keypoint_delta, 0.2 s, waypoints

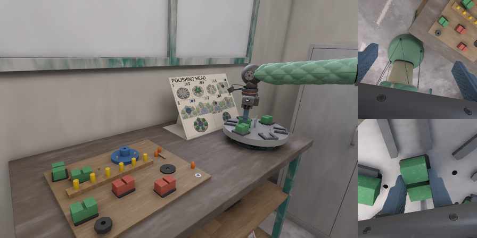R 317 308 883, 0 100 0, 36 0 93, 32. L -282 -131 251, 0 100 0, 46 0 89, 110. Camera 401, 1 33 94, 100 -4 0

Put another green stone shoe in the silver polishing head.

R490501504504500510495500488 L500500500500500500500500500
